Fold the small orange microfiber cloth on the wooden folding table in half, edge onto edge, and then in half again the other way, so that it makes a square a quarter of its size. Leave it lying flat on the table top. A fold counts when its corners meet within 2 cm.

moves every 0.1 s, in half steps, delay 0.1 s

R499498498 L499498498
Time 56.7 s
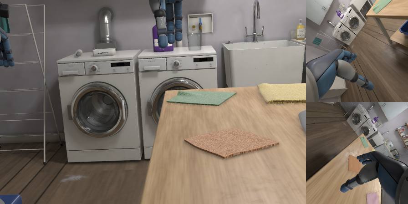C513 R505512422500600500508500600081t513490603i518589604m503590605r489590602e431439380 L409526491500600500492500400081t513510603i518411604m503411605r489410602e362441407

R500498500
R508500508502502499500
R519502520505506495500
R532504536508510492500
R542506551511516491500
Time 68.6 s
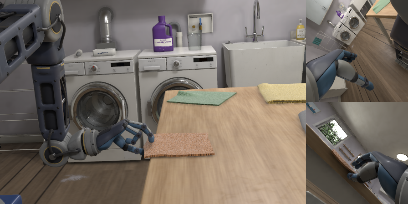C513 R492578483586550493550413497021t513521605i520555605m505554605r491534555e440499463 L409526491500600500492500400081t513510603i518411604m503411605r489410602e362441406

Rt500505500i500496500m500495500
Rt500505500i500496500m500495500
R498498499t500505500i500496500m500495500
Rt500505500i500496500m500495500
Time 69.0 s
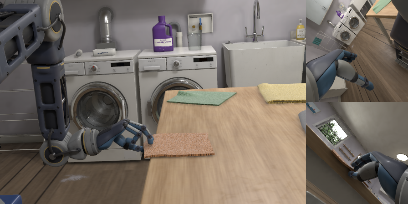C513 R492578483586550493550413497010t513527605i520550605m505548605r491534555e440499463 L409526491500600500492500400081t513510603i518411604m503411605r489410602e362441406

Rt500505500i500496500m500495500
Rt500505500i500495500m500494500
Rt500506500i500495500m500493499
Rt500507500i500495500m500498499
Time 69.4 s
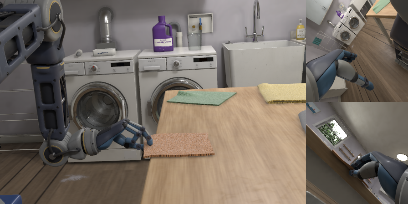C513 R492578483586550493550413497003t513529605i520545605m505545607r491534555e440499463 L409526491500600500492500400081t513510603i518411604m503411605r489410602e362441406

Rt499506499i500494499
R501498498501498502500m500496498
R505488497503498513500t500511497i499496499m499492497
R509476498502500523500t501516495i498495498m499490496r500500498
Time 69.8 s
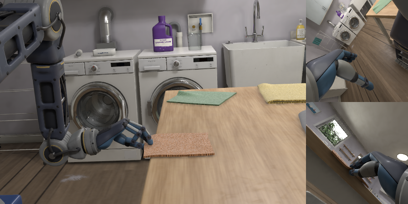C513 R492577483586551494551414497001t513530606i521542606m506546607r491534555e440499463 L409526491500600500492500400081t513510603i518411604m503411605r489410602e362441406

R511470497502500530500t501519493i497494497m499489495
R516470496502500532500t502518494r500500497
R519470497502500532500
R521474498501500534500r500500498
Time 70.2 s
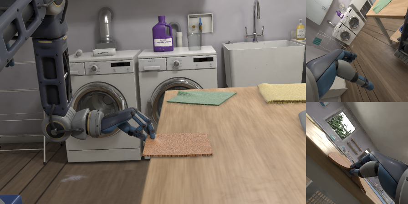C513 R495572483573568495568427496000t512531606i520541605m507543606r491534553e444486456 L409526491500600500492500400081t513510603i518411604m503411605r489410602e362441406

R526474497503502536500i499494498r500500498
R530476496503502536500r500500498
R535478495503500536500t501519494r500500498e541450441
R538478496504500538500r500501498
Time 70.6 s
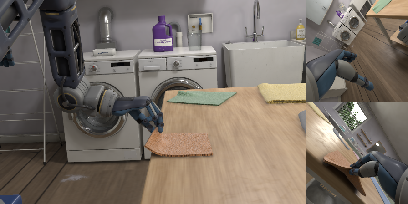C513 R500568483553585496585447494000t513531606i521541605m507543606r491534550e450473445 L409526491500600500492500400081t513510603i518411604m503411605r489410602e362441406

R545478496504500538500t501519494r500501498
R545480496503500536500m497490496r500501498
R528488495502500521500
R509494498m497490495r500501499
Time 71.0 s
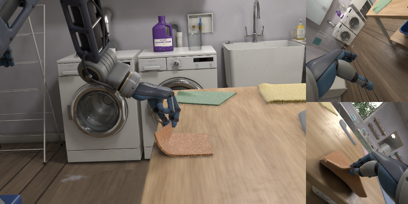C513 R508565482529596498595471493000t513532606i521542605m507543607r491535548e458465433 L409526491500600500492500400081t513510603i518411604m503411605r489410602e362441407

R501498498499498502500r500501499
R501498498m498490495 L499498498
hold
hold
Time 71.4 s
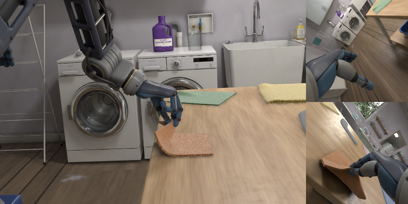C513 R509565482527596498596473494000t512531606i521541605m507543607r491536547e459464431 L409526491500600500492500400081t513510603i518411604m503411605r489410602e362441407

R499498498
hold
hold
hold
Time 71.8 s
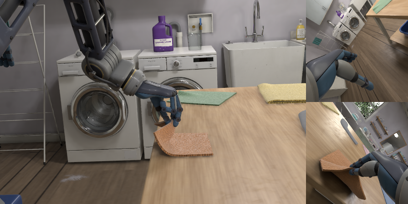C513 R508565482527596498596473494000t512531606i521541605m507543607r491536547e459464431 L409526491500600500492500400081t513510603i518411604m503411605r489410602e362441406

hold
hold
R512498495501504511500
R525500492504508524500
R534500491504508530500 L501498498
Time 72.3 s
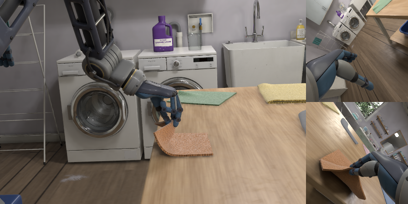C513 R509565482525597498597475493000t512531606i521541605m507543607r491536547e460464430 L409526491500600500492500400081t513510603i518411604m503411605r489410602e362441406

R533502492504508530500
R533504492504508530500
R533508492504506530500
R536510491504506530500
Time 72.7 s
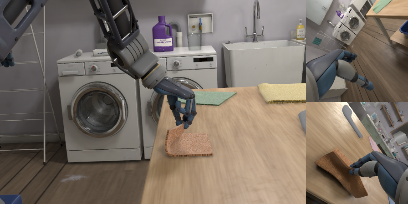C513 R516566481503600500599497486000t512531606i521541605m507543607r491536547e468465425 L409526491500600500492500400081t513510603i518411604m503411605r489410602e362441407

R536516491506506533500
R538522492508506533500
R536526491506504531500
R522516494503502519500
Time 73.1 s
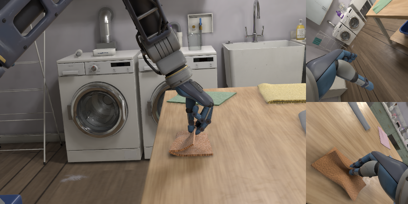C513 R523570479480598504596521482000t512531606i521541605m507543607r491536547e479470419 L409526491500600500492500400081t513510603i518411604m503411605r489410602e362441407

hold
R498498499502500501500
R499498498
L499498498
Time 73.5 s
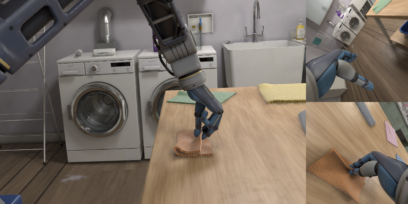C513 R525572479471596506594529482000t512531606i521541605m507543607r491536547e484474417 L409526491500600500492500400081t513510603i518411604m503411605r489410602e362441407

hold
R501498498
hold
R503498497499498504500
R508498494500498506500
R512498493502496507500
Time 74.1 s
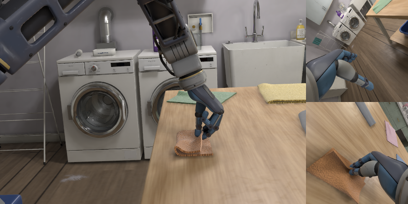C513 R526572479470595505594530482000t512531606i521541605m507543607r491536547e485474417 L409526491500600500492500400081t513510603i518411604m503411605r489410602e362441407

R510498494502496507500
R507498496501498504500
R502498499499498502500
hold
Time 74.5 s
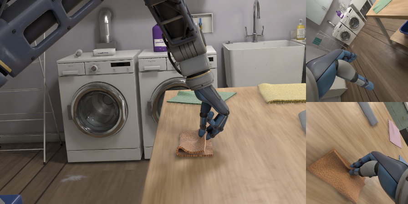C513 R528572478466594506593535485000t512531606i521541605m507543607r491536547e487476415 L409526491500600500492500400081t513510603i518411604m503411605r489410602e362441406

hold
hold
R507498498t501517495i498496498m498492496
R516496496t501504498i500508501m499503498r500499503
R518496496t500489499i500518501m500517499r500499504
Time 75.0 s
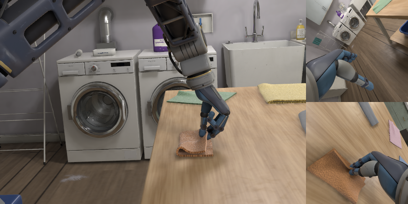C513 R528572478466594505593535485000t512531606i521541605m507543607r491536547e488476415 L409526491500600500492500400081t513510603i518411604m503411605r489410602e362441407

R516496496t500482498i500522501m498521499r500497506
R513496497t500481498i500518499m499518499r500498506
R511494497500502500500t500489499i499511498m498510499r500499505
R509490496499510496500m499504500
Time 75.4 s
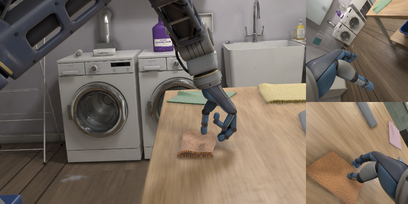C513 R532572477465594505592535485031t513517605i521561606m506562606r491533553e489478414 L409526491500600500492500400081t513510603i518411604m503411605r489410602e362441407

R507486496498520491500
R504482499497524487500
R504478499495524486500
R502476499495524488500
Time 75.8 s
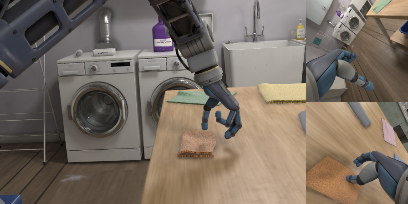C513 R534569477471595508592530474040t513513604i520566605m505566606r491533556e487477417 L409526491500600500492500400081t513510603i518411604m503411605r489410602e362441407

R501476498497524489500
R496480499496528491500
R494482498494532492500
R489484503493532494500
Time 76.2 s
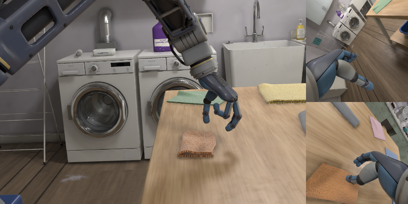C513 R535565477481598509587521456040t513513604i520566605m505566606r491533556e483475420 L409526491500600500492500400081t513510603i518411604m503411605r489410602e362441407

R486484505493532494500
R482484505493534494500
R477484508493534494500
R472484511493534494500
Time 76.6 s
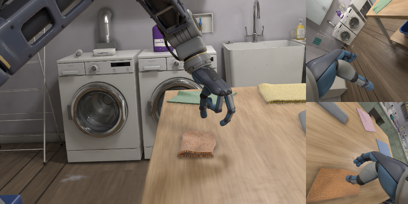C513 R532562478487599508574515435040t513513604i520566605m505566606r491533556e480476426 L409526491500600500492500400081t513510603i518411604m503411605r489410602e362441407

R470486512491534494500
R465486513493532494500
R461486514493532494500
R458488516493534496500
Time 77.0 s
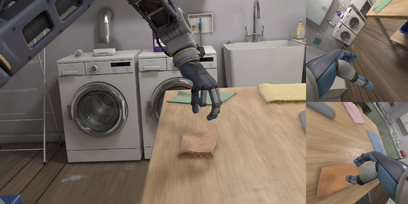C513 R526559481494600506557508418040t513513604i520566605m505566606r491533556e476479433 L409526491500600500492500400081t513510603i518411604m503411605r489410602e362441406

R456490517493532496500
R456488517493530494500
R460490516495526495500
R473494509497518497500
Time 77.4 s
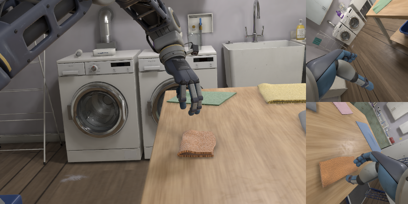C513 R518557485498600502536502407040t513513604i520566605m505566606r491533556e473483439 L409526491500600500492500400081t513510603i518411604m503411605r489410602e362441406

R484496504498510499500
hold
R496498499500502500500
hold
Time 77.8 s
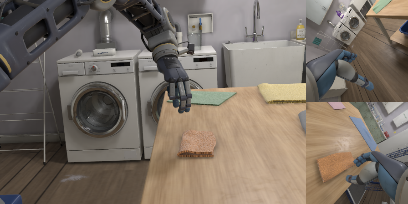C513 R514556487500600500527500404040t513513604i520566605m505566606r491533556e471484441 L409526491500600500492500400081t513510603i518411604m503411605r489410602e362441406

hold
hold
R516518479500502500500t500488500i500512501m500511500
R529536462500506500500t500481500i500519501m500518500
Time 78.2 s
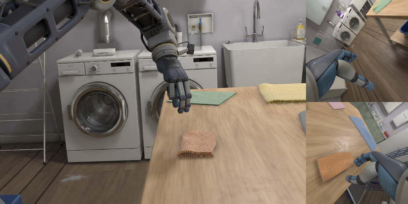C513 R514557486500600500526500404041t513513604i520566605m505566606r491533556e471484441 L409526491500600500492500400081t513510603i518411604m503411605r489410602e362441406

R532544457500508500500i500516500
R526540466500506500500m500509499
R519536474500506500500
R511532482500506500500
